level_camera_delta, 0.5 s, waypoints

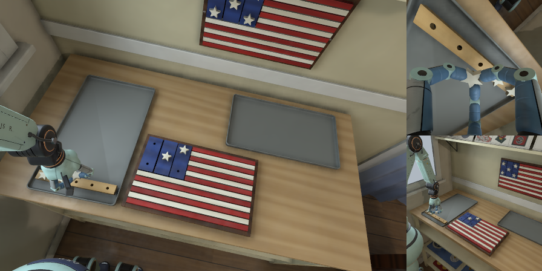R -327 750 228, 0 100 0, -100 0 -2, 20, tips 0 -20 132, 14 9 132, -14 9 131. Base. Camera 1647, 9 88 46, 99 -10 0

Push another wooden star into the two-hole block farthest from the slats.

R565499540500520499485t500504497i500496499m499497499 B500500500
